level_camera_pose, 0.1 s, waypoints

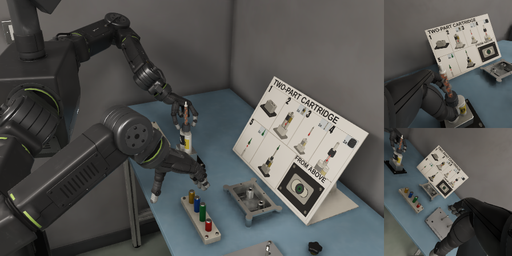R -32 489 601, 0 100 0, 85 0 53, 81, tips 13 -10 103, 18 89 104, 3 90 105, -11 90 102, -24 88 86. L -23 627 1107, 17 89 -42, -92 0 -39, 40, tips 13 -13 104, 20 -65 105, 5 -65 105, -8 -33 55, -18 -33 50. Camera 772, 0 50 87, 100 0 0
R492622400500600500585500553081t500500500i500500500m500500500r500500500l500500500 L494657527517589458408500461040t500500500i500500500m500500500r500500500l500500500

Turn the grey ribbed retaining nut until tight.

R492622400500600500585500552081 L494657527525589462417500445040
